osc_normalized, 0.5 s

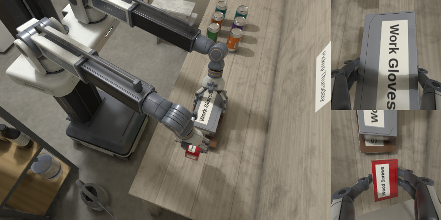R 742 -329 1047, 29 14 -95, 96 0 29, 45, tips 0 -35 145, 12 28 146, -12 27 146. L 752 -96 971, 13 -44 -89, -99 1 -15, 110, tips 0 67 146, 12 -60 147, -12 -59 147. Camera 737 -637 1806, -17 47 -87, 94 34 0

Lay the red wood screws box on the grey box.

[0.014, 0.260, 0.051, 0.000, 0.000, 0.000, 0.52, 0.000, 0.000, 0.000, 0.000, 0.000, 0.000, 0.000, 0.000, 0.000, -0.082, 0.232, 0.438, 0.184, 0.060, 0.019, -1.00, 0.000, 0.080, -0.017, 0.000, -0.104, -0.019, 0.000, -0.118, -0.019]
